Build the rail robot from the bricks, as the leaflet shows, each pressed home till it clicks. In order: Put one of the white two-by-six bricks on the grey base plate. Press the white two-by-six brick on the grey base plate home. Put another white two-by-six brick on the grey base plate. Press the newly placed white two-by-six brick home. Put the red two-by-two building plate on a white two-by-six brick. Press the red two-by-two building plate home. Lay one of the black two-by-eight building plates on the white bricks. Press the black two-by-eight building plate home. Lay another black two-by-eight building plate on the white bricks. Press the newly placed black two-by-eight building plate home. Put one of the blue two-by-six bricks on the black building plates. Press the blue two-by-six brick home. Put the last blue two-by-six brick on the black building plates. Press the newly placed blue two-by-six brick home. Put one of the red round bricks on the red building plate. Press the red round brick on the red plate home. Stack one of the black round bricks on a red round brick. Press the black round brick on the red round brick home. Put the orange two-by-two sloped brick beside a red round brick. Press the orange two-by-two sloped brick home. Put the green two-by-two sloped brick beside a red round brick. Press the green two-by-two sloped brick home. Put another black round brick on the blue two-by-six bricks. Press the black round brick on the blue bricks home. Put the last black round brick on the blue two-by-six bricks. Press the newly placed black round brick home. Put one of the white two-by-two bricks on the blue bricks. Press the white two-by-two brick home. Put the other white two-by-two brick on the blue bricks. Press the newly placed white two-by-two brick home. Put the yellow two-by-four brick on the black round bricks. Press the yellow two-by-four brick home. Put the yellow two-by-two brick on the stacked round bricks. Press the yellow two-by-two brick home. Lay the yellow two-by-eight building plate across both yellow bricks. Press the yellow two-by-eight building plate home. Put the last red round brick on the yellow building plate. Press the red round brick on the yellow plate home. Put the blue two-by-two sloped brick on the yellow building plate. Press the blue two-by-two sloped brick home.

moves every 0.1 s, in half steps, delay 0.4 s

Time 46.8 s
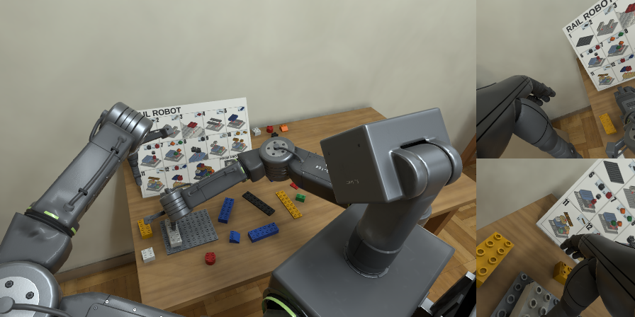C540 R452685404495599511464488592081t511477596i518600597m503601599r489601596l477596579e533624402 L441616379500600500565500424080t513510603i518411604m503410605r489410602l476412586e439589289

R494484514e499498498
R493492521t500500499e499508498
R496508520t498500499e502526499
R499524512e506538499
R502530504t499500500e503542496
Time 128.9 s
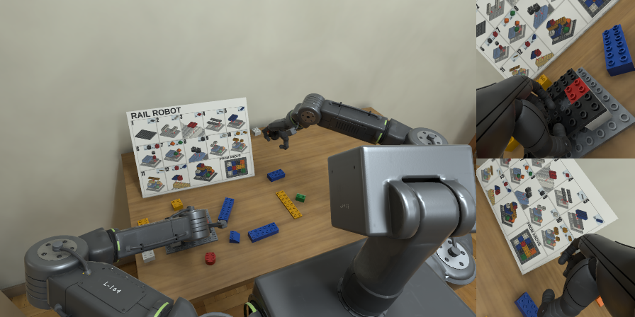C540 R537647449499600500428500569026t513513591i513566591m505537562r492534555l482533550e619608396 L472686390496600507536508407014t514479590i514441592m505463563r492466555l482467550e427620317

L493494481
hold
hold
hold
hold
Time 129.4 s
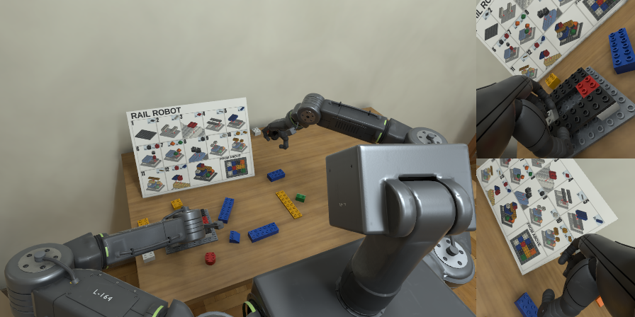C540 R537647448499600500428499569026t513513591i513566591m505537562r492534555l482533550e619608395 L470681384496600508536509407017t514481592i514441592m505463563r492466555l482467550e424618310

Rt500499500i500501502
Rt501496506i500506509m499501510
Rt501488512i502514513m499512530
Rt502481512i505519511m499531540
Rt501481506i506515504m501548531
Rt500489501i503505501m501537514
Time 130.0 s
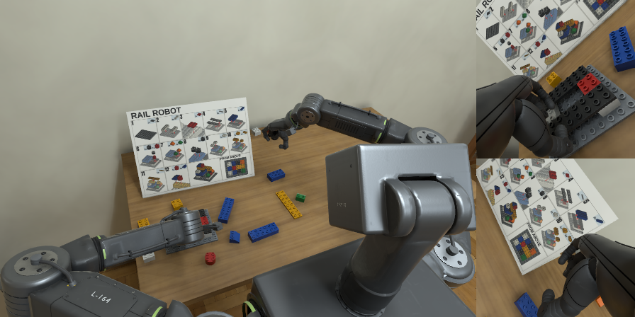C540 R536647448499600500428500569028t513512592i513568594m505536564r492534555l482533550e619608395 L469681384496600508536509407016t514480591i514441592m505463563r492466555l482467550e424618310

Rt498495499i503502499m501524501
Rm500511499
hold
hold
hold
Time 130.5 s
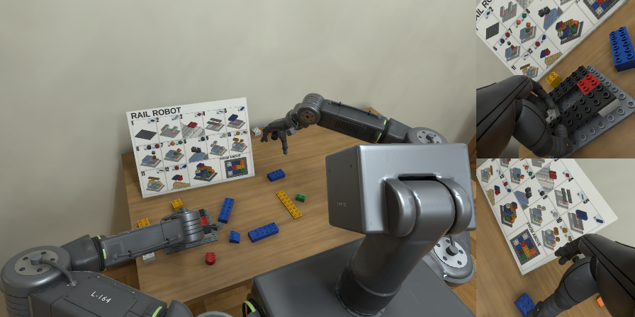C540 R536647448499600500428500569081t514491604i518587605m505584606r492534555l482533550e619608395 L469681384496600508536509407016t514480591i514441592m505463563r492466555l482467550e424618310

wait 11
R485512483500494500500t500502500i500498501m500498500 L471492501500514500500
R465528466500486500500t500505501i500494501m500497500 L440486506497528499500e484480441
R439550446500476500500i500494501m500495500 L397478509493548499500e478472412
R421564432500470500500t500507501i500496501m500498500 L370472509491562500500e482468411
R413570425500468500500t500519502i499492502m500492501r500500498l500500499 L355466510493568499500
R411570422500466500500t500506500i500494500m500495500r500499500l500499500 L348464509496568500500
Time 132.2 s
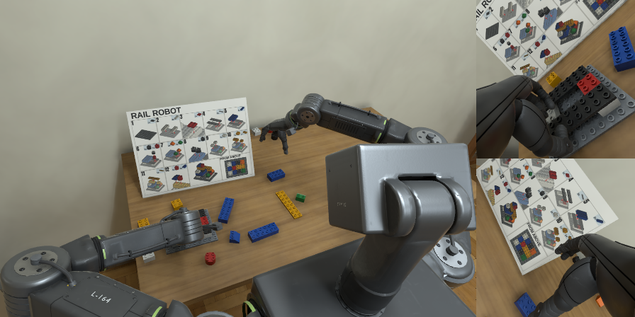C540 R535648447499600500427500568081t513491603i520588604m505589605r492534555l482533550e619609396 L467680384496600508533508406016t514480591i514441592m505463563r492466555l482467550e423617306

R414572422500466500500t500503500i500497500m500495500 L346466510497568499500
R414574422500464500500t500499499i500499499m500495500r500500501 L347466512497568499500
R412578423499464503500t500503500i500497500m500495500 L367468511497562499500
R410578424499464503500i500496500m500495500l500501500 L393474509499554498500
R424566433499470503500t499504500i500496500m500495500 L431482506500536500500
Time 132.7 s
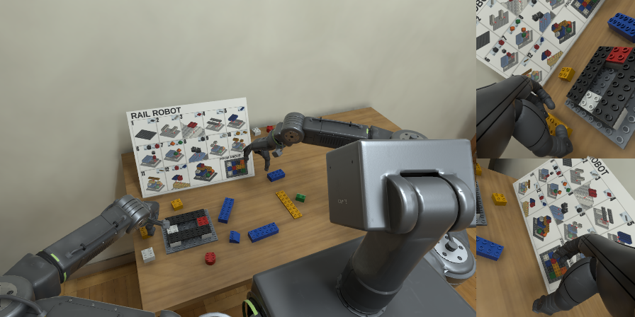C540 R519661433500600500414500551061t513505605i520577606m505581605r492534555l482533550e609614399 L440675386499600501489501401016t514480591i514441592m505463563r492466555l482467550e420611292

R442550446501476502500i500497500m500495500
R464530464501484502500i500497500m500495500 L491494500501508502500
Rt500499500i500501500m501500500
Rt501509499i500496500m500496499r500500499l500500499
Rt500501500i500498500m500499500r499500500l501500500
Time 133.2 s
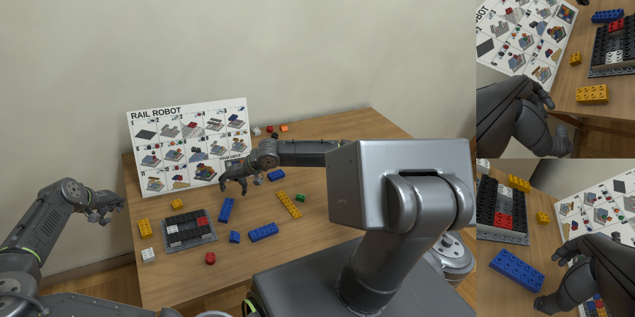C540 R501677418500600500404500528054t513507605i520573606m505573605r492534556l482533550e596623400 L415670388501600500453500412016t514480591i514441592m505463563r492466555l482467550e421614298

R502498499500500500500t500507499i500497499m500495499
Rt500497500i500499500m500501500
R504498498m500501500
hold
L504498500
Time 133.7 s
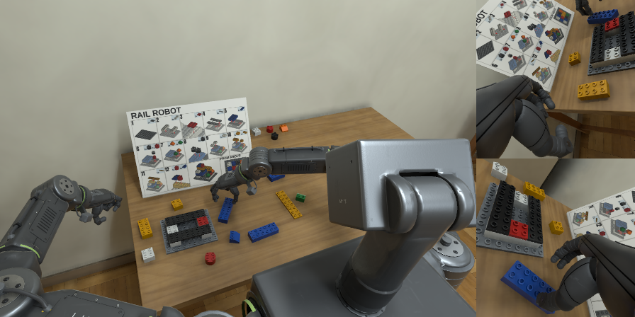C540 R497680415499600500403499523043t513513604i520569605m505568605r491534555l482533550e594624400 L415670388500600500452500412016t514480591i514441592m505463563r492466555l482467550e421614298

hold
hold
hold
R504512498
R504526498
R504538496
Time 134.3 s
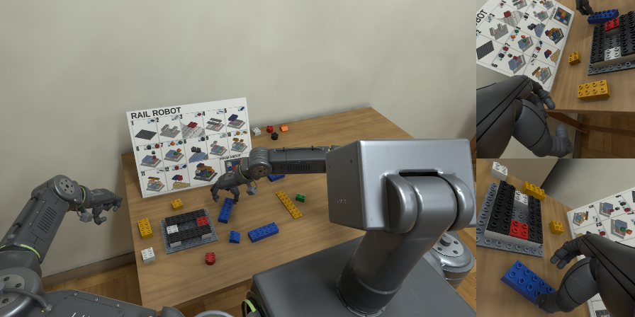C540 R497680415500600500403500523047t513510604i520569606m505569605r491534555l482533550e594624400 L415670388500600500452500412016t514480591i514441592m505463563r492466555l482467550e421614298

R504540496
R504538494
R504534496t500503500i500498500m500498500
R504526496t500505500i500496500m500495500
Rt500505500i500495500
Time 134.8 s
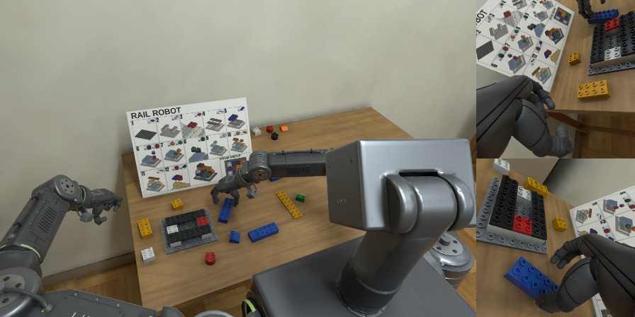C540 R498685415500600500403500523047t513510604i520569606m505569605r491534555l482533550e594627399 L415670388500600500452500412016t514480591i514441592m505463563r492466555l482467550e421614298

Rt500504500i500495500m500495500
R502500499t500504500i500494500m500495500
R502500499t500504500i500494500m500495500
R502498499t500504500i500494500m500495500
R501486497t500504500i500494500m500495500
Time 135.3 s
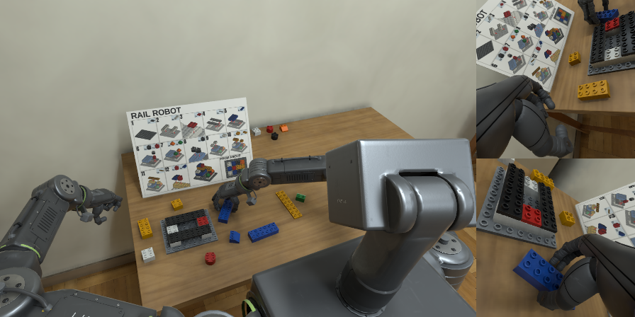C540 R498690414500600500403500523037t513515604i520564606m505564605r491534555l482533550e593630399 L415670388500600500452500412016t514480591i514441592m505463563r492466555l482467550e421614298

R501472497t500499500i500499499m500495500
R501456497t500510498i500494498m500497499r500500499l500500499
R500446500t502521494i499490497m500494497r500500497l500500498
R501448502t503530490i498487496m500490495
R501456502t503527491l501500498e497474504
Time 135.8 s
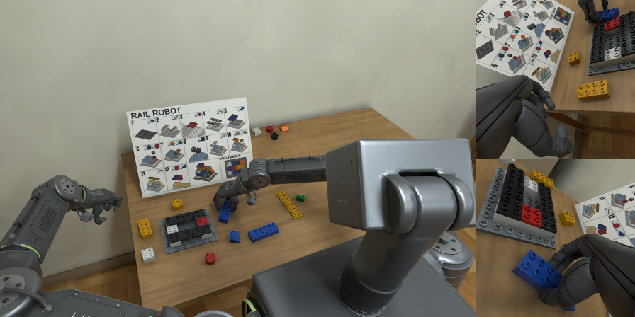C540 R498689414500600500403500523029t513516605i520558606m505558606r491534555l482533550e594629399 L415670388500600500452500412016t514480591i514441592m505463563r492466555l482467550e421614298

R502472499i498485496m499488495r500500498l501500498
Rr500500498
Rt503526491r500500498l500500498
hold
Rm500488496r500500498l500500498
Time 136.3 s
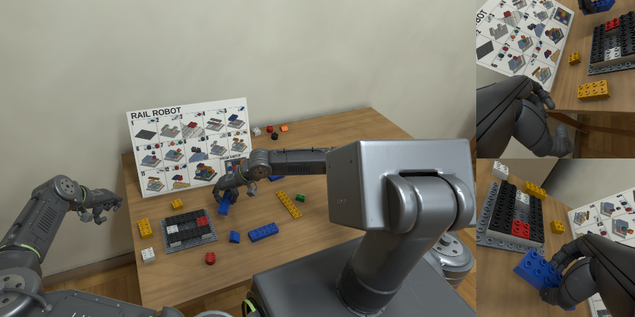C540 R497679414500600500403500523026t513519604i520558605m505558605r491534552l482533547e594624400 L415670388500600500452500412016t514480591i514441592m505463563r492466555l482467550e421614298

hold
hold
Rr500501498l500501499
R505498502
hold
hold
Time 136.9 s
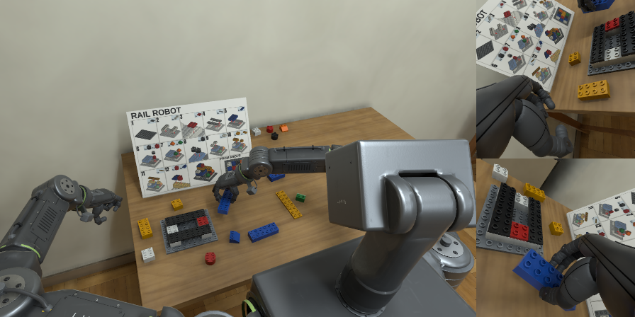C540 R497679414500600500403500523026t513519604i520558606m505558605r492533549l482533545e594624400 L415670388500600500452500412016t514480591i514441592m505463563r492466555l482467550e421614298

Rr500501499l500501499
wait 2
R478496484500490500500
R453494468500480500500
R418490447500466500500
R393486435500458500500
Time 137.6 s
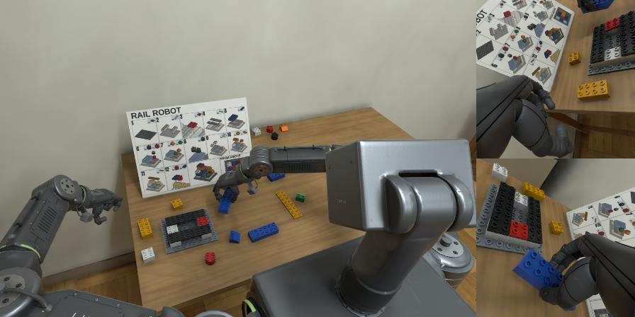C540 R498679415500600500403500523026t513519604i520558606m505558605r492535547l481535543e594624400 L415670388500600500452500412016t514480591i514441592m505463563r492466555l482467550e421614298

R376484423500450500500
R373484416501448502500e363510464
R375486417501448502500e363510450
R385488423501452502500e369508440
R411502439501464502500
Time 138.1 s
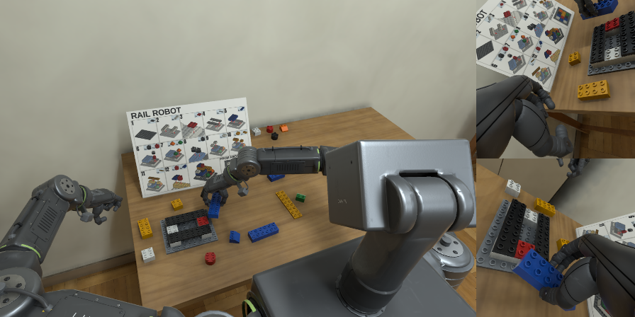C540 R484677406500600500400500503026t513519604i520558606m505558605r492535547l481535543e578625398 L415670388500600500452500412016t514480591i514441592m505463563r492466555l482467550e421614298

R441516458501476502500
R471524479501488502500
R492522493
R502514499
hold
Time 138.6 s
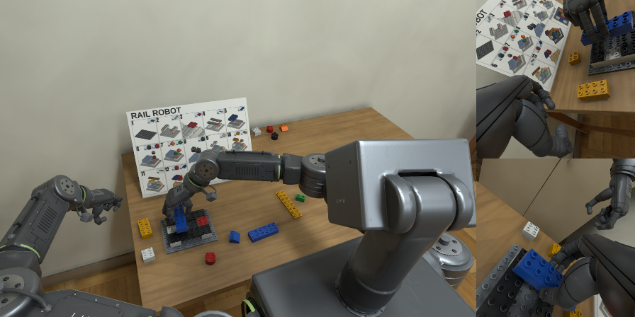C540 R460676391501600500405500470026t513519604i520558606m505558605r492535547l481535543e554628387 L415670388500600500452500412016t514480591i514441592m505463563r492466555l482467550e421614298

hold
hold
hold
R501502497
R500506496
